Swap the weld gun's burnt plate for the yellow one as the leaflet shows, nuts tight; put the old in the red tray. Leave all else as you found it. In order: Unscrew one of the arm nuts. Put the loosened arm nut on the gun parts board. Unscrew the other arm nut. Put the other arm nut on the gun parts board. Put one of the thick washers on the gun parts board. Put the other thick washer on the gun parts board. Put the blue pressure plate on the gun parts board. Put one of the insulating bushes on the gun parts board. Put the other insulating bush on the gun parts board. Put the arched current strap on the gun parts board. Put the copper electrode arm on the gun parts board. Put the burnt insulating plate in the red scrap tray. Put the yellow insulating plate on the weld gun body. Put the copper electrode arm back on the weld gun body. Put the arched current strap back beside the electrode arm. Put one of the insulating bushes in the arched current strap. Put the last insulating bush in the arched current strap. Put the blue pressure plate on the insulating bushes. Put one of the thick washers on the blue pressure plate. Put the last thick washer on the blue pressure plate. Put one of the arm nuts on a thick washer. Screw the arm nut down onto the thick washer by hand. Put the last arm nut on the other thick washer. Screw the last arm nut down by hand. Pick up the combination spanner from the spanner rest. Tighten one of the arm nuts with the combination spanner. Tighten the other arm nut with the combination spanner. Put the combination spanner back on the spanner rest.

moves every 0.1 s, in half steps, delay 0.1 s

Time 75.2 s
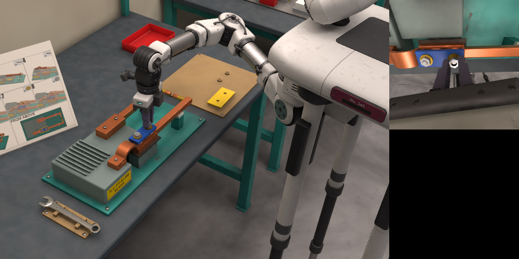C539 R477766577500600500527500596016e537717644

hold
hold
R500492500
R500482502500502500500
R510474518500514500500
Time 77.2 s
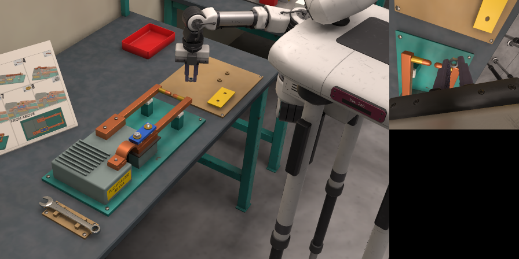C539 R511766641500600500600500491016e599716656

R523592546500582500500
R512600526502574500500
R506596509502560500500
R502580501502546500500
R500554500500528500500
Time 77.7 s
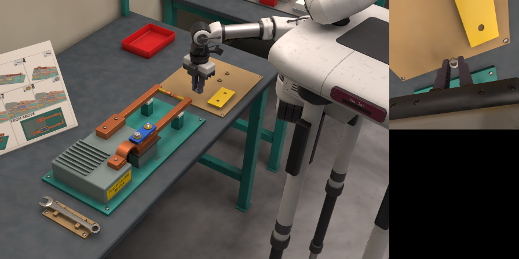C539 R516788651500600500572499431016e606723656

R500532500
R500520500
R500516500
hold
R500508500
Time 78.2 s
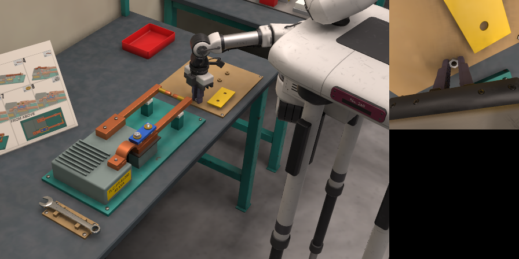C539 R516797651500600500563500423016e606727656

hold
hold
R500508500500500500512
hold
hold
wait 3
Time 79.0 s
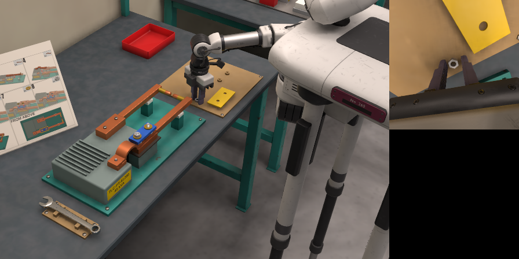C539 R516797651500600500563500422028e606727656

R498500500
R498486500
R498456500500510500500
R498418500500532500500
R497396497500550500500
R493388489500562500500
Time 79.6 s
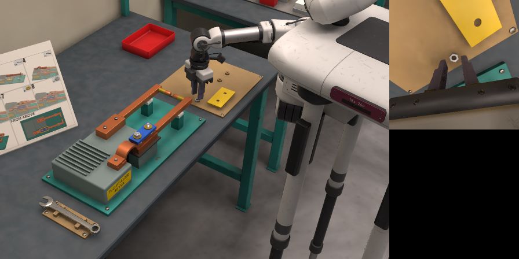C539 R516789651500600500555500417028e606722656

R485396471500568500500
R471410447498574500500
R460436425498576500500
R450464409500572498500e436470501
R445486400500564498500e424492508
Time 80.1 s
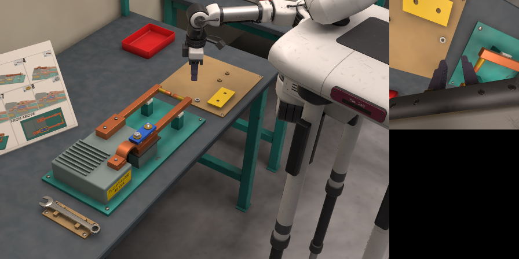C539 R511764642500600500497500400028e601706653

R445498398498560500500e418508509
R445500400498560500500e415506504
R447500397500560500500e408498495
R445500398500560500500e399504491
R445500398500560500500e400498485
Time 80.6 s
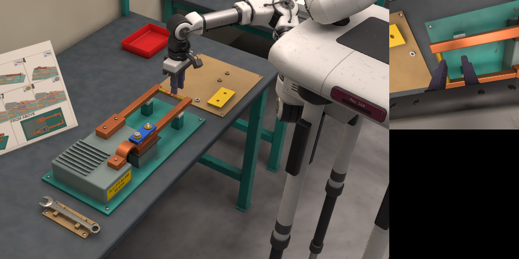C539 R497763616500600500445500416028e579705654

R445500398498560500500e398502479
R445500398498558500500e398504471
R445500398498558500500e399500462
R445500400500560500500e398510458
R447498399500560500500e402504449
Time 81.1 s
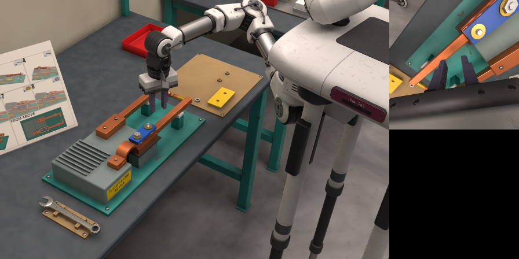C539 R483763590500600500411500455028e552705647

R447500399500558500500e410492441
R455500414500550500500
R466500436500538500500
R479500464499522502500
hold
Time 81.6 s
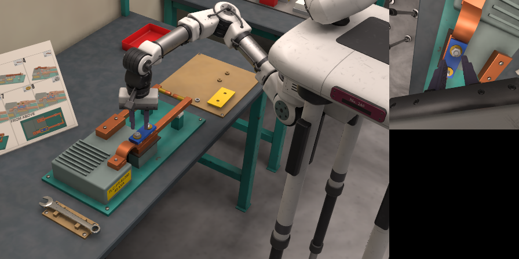C539 R470763567501600500400501500028e531703634

hold
R500498500500500500500
hold
hold
hold
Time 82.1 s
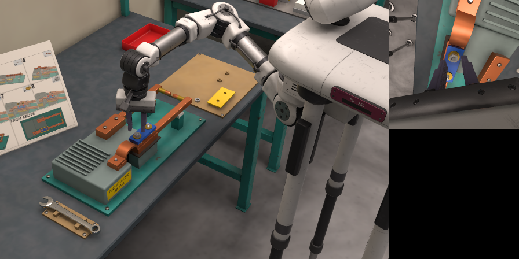C539 R469762566500600500400500504028e530702632

R502510501
R502520501
R500526500
R500526500500500500472
R502518500
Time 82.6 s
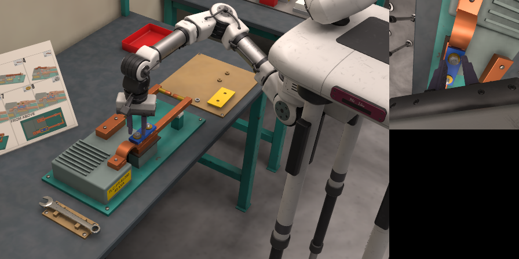C539 R469766566500600500400500504028e530704633

hold
hold
hold
hold
R500500500500492500500
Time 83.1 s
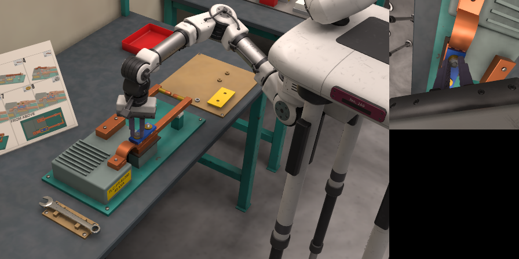C539 R470768566500600500400500504016e529705633

R500500500500452500500
R500500500500406500500
R500500500500382500500
R502500500500378500500
R502500500500376500500e491538506
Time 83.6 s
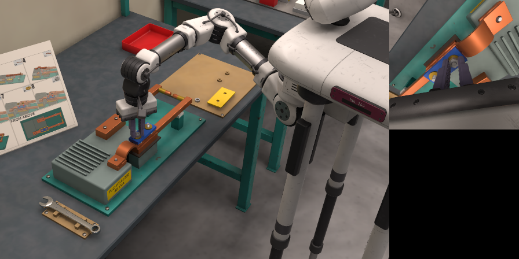C539 R469768566500600500418500443016e528709634

R502500500500376500500
R502500500500376500500
R502500500500378500500
R502500500500378500500
R502502501500378500500
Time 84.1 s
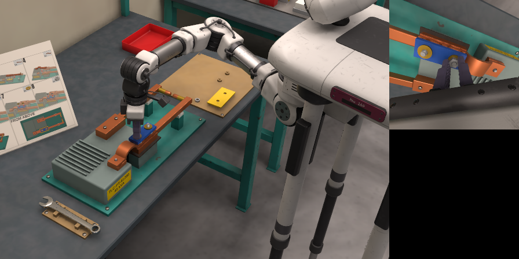C539 R469768566500600500513500401016e526717635

R502502501498376500500
R502502501498376500500
R502502501500378500500
R502502501500378500500
R502502501500378500500e502496501
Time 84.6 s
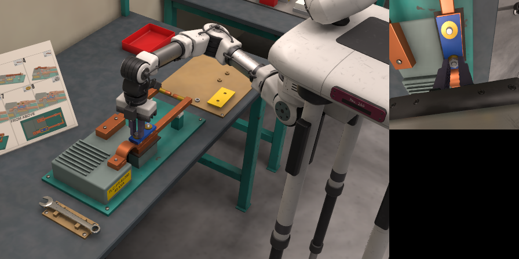C539 R469768565500600500594500466016e525722635

R502502501500378502500
R502502501500378502500
R502502501500376500500
R502502501500376500500e500500500
R502502501500378500500e504480499
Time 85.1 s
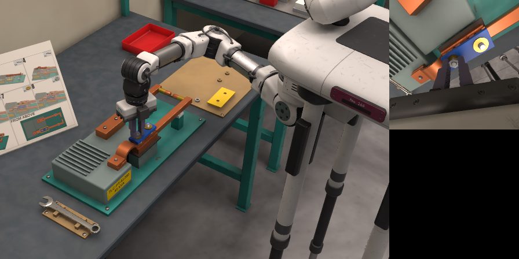C539 R469767566500600499573501568016e525724635

R502502501500378500500
R502502501500378500500
R502502501500378500500
R502502500500386502510
R502502500500426502508
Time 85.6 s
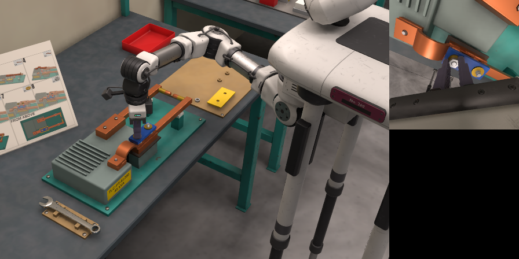C539 R469767566500600499474501597016e525724635

R502502500500470500500
hold
hold
hold
R500500500500508500500
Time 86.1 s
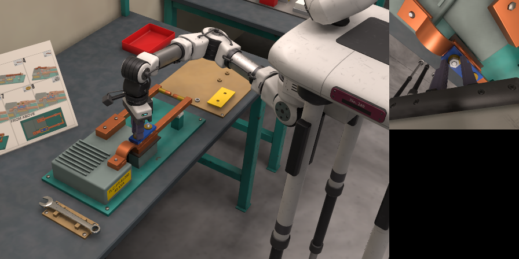C539 R470768566500600499453501588024e525726635

R500500500502548500500
R500500500502594500500
R498500500500618500500
R499498502500622500500
R500498500500622500500
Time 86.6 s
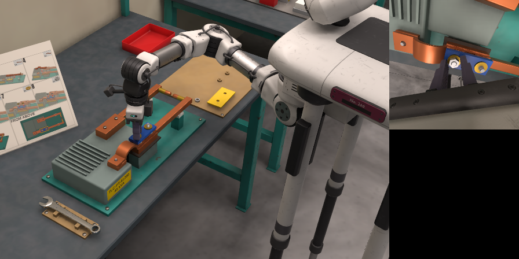C539 R469768566500600500516500599024e525723635

R500500500500622498500
R500500500498622500500
R500500500500622500500e504482499
R500500500500622500500
R500500500500624500500
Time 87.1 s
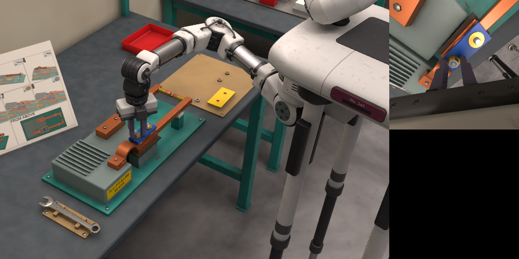C539 R470768566500600500595500531024e527717635

R500500500500624500500
R500500500500622498500
R498498500500622500500
R500498500500622500500
R500500500500622500500
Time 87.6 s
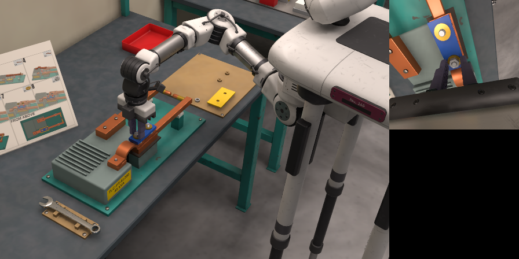C539 R469768566500600500571500430024e528709634

R500500500498622500500e504490499
R500500500500622500500e500504502
R500500500500622500500
R500500500500622500500e498504500
R500498500500624500500
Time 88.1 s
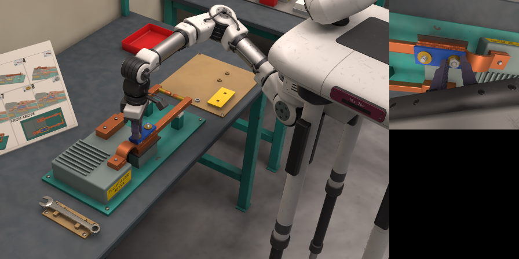C539 R469768566500600500471500404024e529705633

R500500500498624499500e500504502
R500500500500622498500e498506500
R500500500500622498500
R500500500500614500476
R500500500500574500500
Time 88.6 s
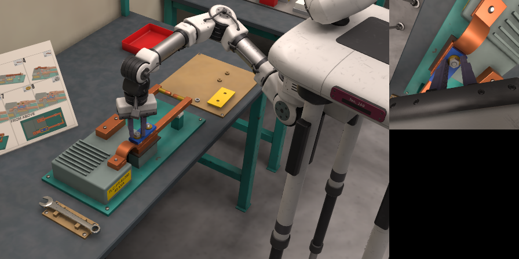C539 R469768566500600500402500481024e529705633

R500500500500530500500
hold
hold
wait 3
R500500500500450500500e496522507
R500500500500402500500
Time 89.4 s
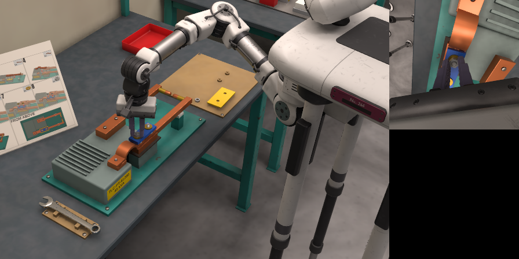C539 R470768566500600500400500504016e530702632

R500500500500380500500
R500500500500378500500
R500502500500378502500
R500502502500378502500
R500502502500378500500
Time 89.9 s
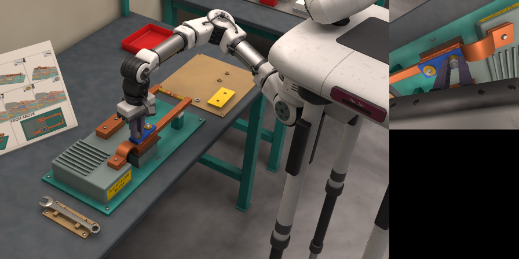C539 R469767566500600500441500419016e528710634

R502502500500378500500
R502502500500378500500
R502502500500376500500
R502502501500376500500e495532503
R502502501500378500500
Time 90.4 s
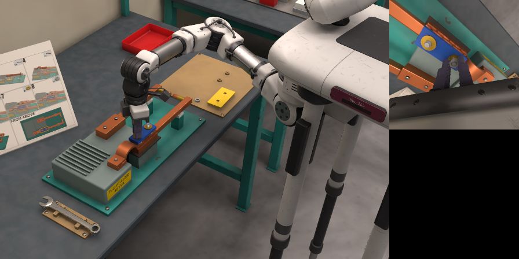C539 R469767566500600500544500410016e526717635

R502502500500378500500
R502502500500378500500
R502502500500376500500
R502502500500376500500e502494501
R502502501500378500500
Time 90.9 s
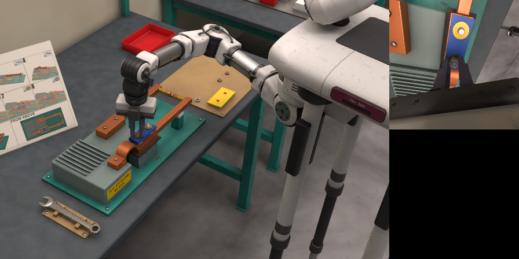C539 R469767566500600500600500498016e525723635

R502502501500378500500
R502502501500378500500
R502502500500378500500e505490503
R502502500500378500500e507478503
R502502500500376500500
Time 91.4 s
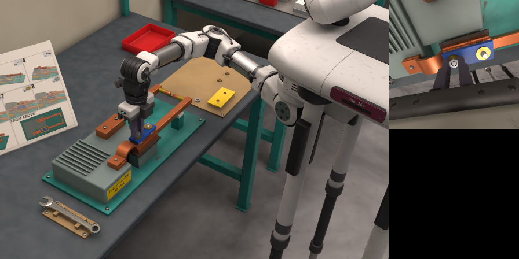C539 R469767566500600500548500588016e525723635

R502502501500376500500
R502502501500386500510
R502502501500426500508
R502502500500470500500
hold
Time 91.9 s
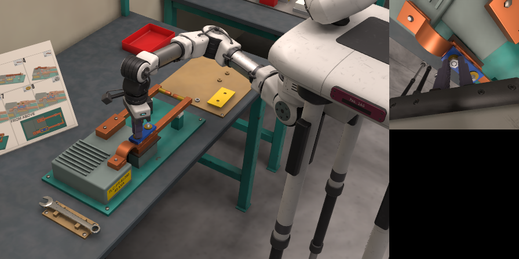C539 R469767566500600500455500589016e525724635

hold
hold
hold
hold
R500500500500508500500
